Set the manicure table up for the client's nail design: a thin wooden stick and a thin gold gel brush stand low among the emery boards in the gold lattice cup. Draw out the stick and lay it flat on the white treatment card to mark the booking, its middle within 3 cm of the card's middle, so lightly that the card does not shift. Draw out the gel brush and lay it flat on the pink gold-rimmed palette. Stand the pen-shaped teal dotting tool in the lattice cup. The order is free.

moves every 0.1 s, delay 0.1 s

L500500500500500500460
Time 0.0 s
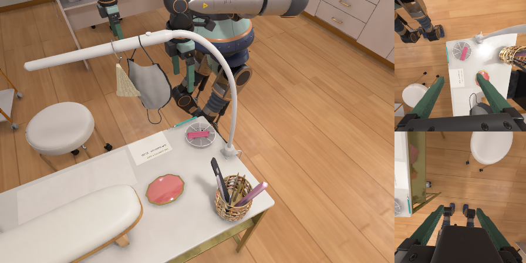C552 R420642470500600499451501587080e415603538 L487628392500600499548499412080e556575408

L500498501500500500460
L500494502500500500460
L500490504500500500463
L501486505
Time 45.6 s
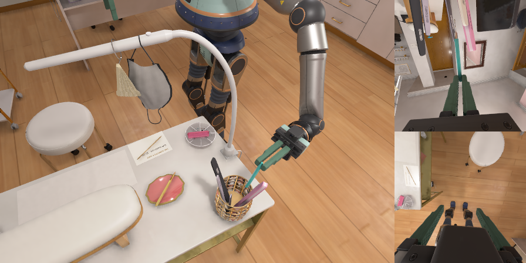C552 R420614470500600499451501587080e416575538 L533628322422482440561501421007e570588407

L498514524497512493500
L500510518497509495500
L501508512498506497500
L501505508499503498500
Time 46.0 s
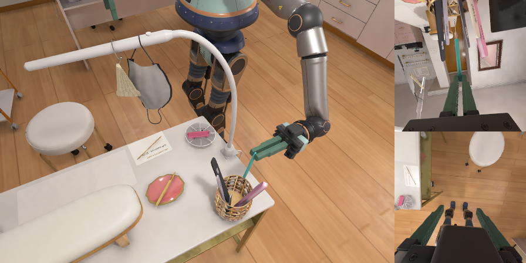C552 R420614470500600499451501587080e416575538 L533633331413487453549493413007e570591407

L500502504
L500500501500501500500
hold
hold
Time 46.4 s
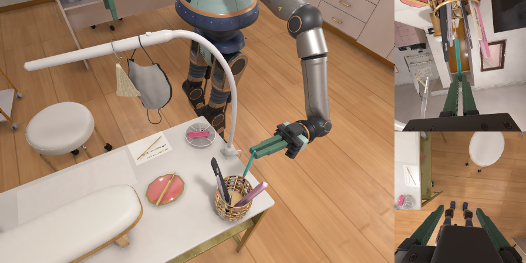C552 R420614470500600499451501587080e416575538 L533634332412487454547492412007e570591407

L500505500500498500500
L500509500500496500500
L500514499500495501500
L500517499500494501500
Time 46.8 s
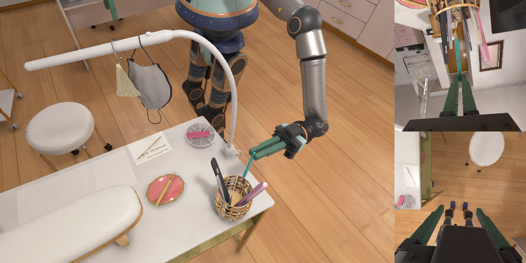C552 R420614470500600499451501587080e416575538 L533637331415487450552492415007e570593408

L500519499500492501500
L501520499500492501500
L501520498501492502500
L500520498501492502500
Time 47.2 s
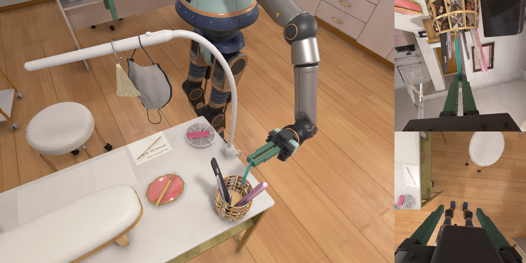C552 R420614470500600499451501587080e416575538 L533647331422485439563495422007e569598409

L500519499502492502500
L500519498502492502500
L500519498501492502500
L500519498501493502500
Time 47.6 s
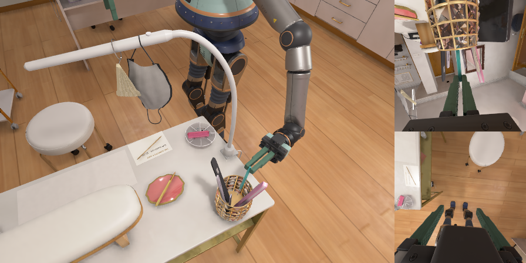C552 R420614470500600499451501587080e416575538 L533655330431484430572498430007e568605410

L500519499502493502500
L500520499502493502500
L499518499501494501500
L499514499501495501500e492512503
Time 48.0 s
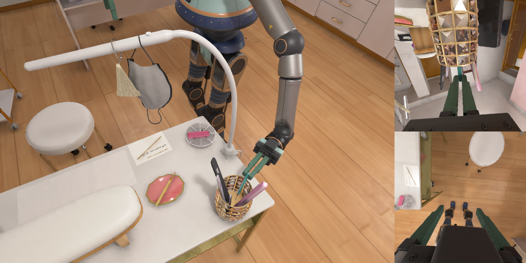C552 R420614470500600499451501587080e416575538 L533663329437484424577501437007e566612413

L500510499e493508502
L500507499501498500500
L500505500
L499503500
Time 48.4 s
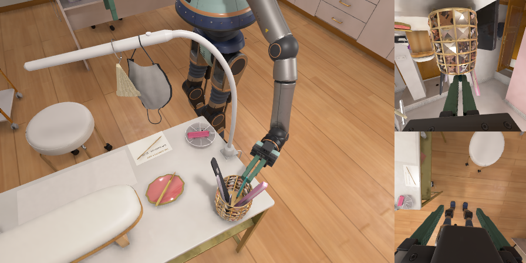C552 R420614470500600499451501587080e416575538 L533667329440485421580502439007e564615413

hold
L500500500500500500515
L500500500500500500513
hold
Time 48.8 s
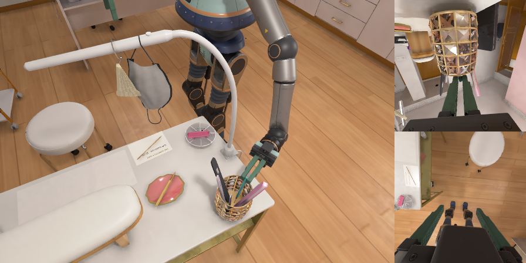C552 R420614470500600499451501587080e416575538 L533667329440485421580502439019e564615414

L500500500
hold
hold
hold
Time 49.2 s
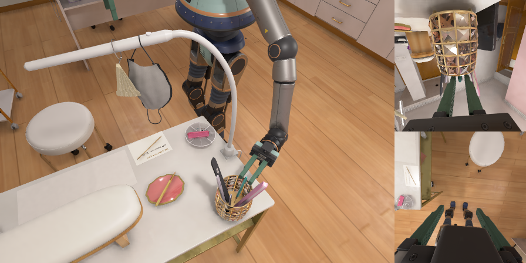C552 R420614470500600499451501587080e416575538 L533667329440485421580502439020e564615414

hold
L502499503
L504497506
L507495509
L511493512500500501500
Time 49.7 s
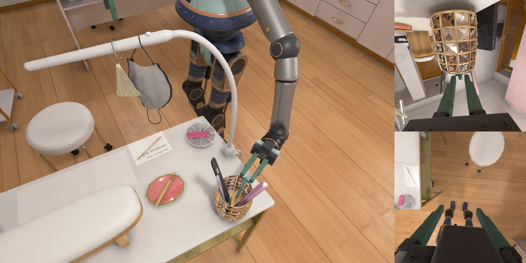C552 R420614470500600499451501587080e416575538 L535665332440485421580503439020e566612413

L515489516501503504500
L518485518501506507530
L520482519502508509500
L521481521502509510500
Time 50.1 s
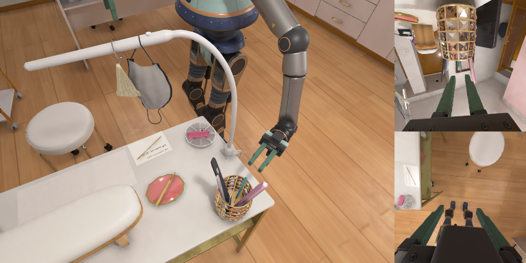C552 R420614470500600499451501587080e416575538 L542659339436481425574511434032e570606412

L521482520502508509500
L518485517502507508500
L510491510501504505500
hold
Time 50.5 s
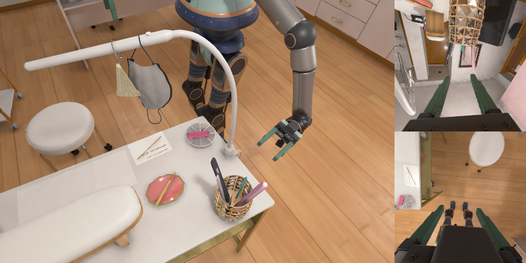C552 R420614470500600499451501587080e416575538 L549653347431476431565521427050e573604413

hold
hold
hold
hold
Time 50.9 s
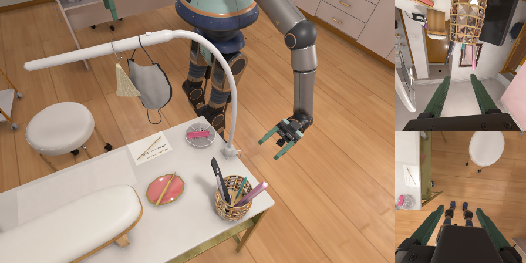C552 R420614470500600499451501587080e416575538 L549653347431475431565521427050e573604413

hold
hold
hold
hold
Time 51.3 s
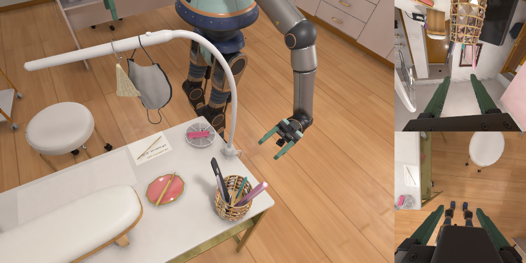C552 R420614470500600499451501587080e416575538 L549653346432475431565521427050e573604413

done
